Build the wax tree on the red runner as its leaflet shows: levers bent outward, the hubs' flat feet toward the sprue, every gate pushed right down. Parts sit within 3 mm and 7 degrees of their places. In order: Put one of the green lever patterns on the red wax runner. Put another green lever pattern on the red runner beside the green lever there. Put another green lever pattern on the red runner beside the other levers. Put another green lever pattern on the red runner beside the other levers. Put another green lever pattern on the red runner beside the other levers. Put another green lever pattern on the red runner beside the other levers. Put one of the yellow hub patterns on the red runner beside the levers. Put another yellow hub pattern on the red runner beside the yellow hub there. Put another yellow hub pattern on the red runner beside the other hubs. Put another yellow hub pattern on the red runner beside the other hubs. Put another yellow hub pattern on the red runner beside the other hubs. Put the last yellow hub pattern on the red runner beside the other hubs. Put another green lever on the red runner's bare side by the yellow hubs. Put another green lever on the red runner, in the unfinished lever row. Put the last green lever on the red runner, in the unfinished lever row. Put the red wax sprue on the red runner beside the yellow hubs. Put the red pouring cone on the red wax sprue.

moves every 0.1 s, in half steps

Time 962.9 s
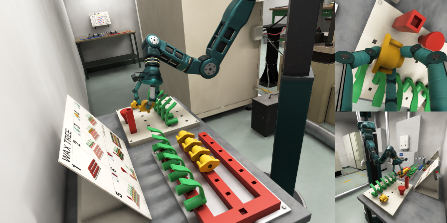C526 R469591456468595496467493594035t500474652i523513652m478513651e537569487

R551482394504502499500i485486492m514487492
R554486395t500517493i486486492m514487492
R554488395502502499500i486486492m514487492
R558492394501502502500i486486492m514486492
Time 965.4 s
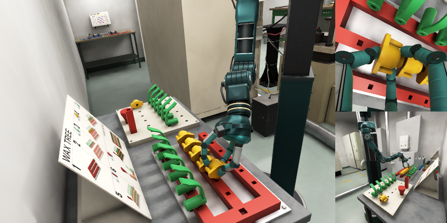C526 R523607370454588486470500595035t500475652i523513652m478513651e567571456

R502504499499502509500i487485492m512486493
R502504499500502506500i487485492m512486493
R500506500i487485492m512486493
R499506498i487485492m512486493
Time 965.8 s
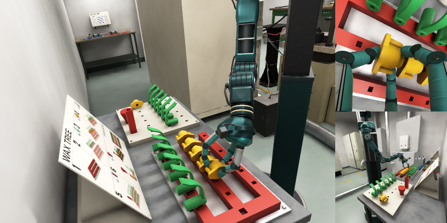C526 R523608370450586487472499596035t500475652i523513652m478513651e568571456

R500510500i487485492m512486493
R500512500i487485492m512486493
R501512502i488485492m512486493
R500512500i488485492m512485493
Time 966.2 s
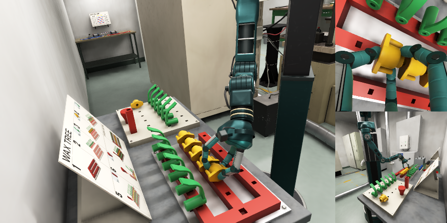C526 R523610370450586487472499596035t500475652i523513652m478513651e568572456

R500512500i488485492m512485493
R500512500i488484492m511485493
Ri488484492m511485493
R501504502i487484492m512485493
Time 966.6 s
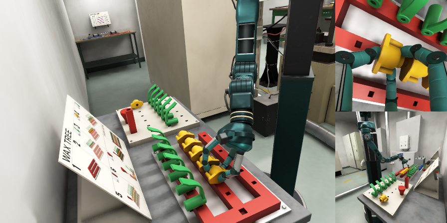C526 R523612370450586486472499596035t500475652i523513652m477513651e568572456

Rt500518493i486483491m513484492
Rt500517494i487484492m512485493
Ri484487492m514488493
Rt500508497i494493497m506493497
R500502500t500500499i501500500m500500501
Rt500499500m499501500
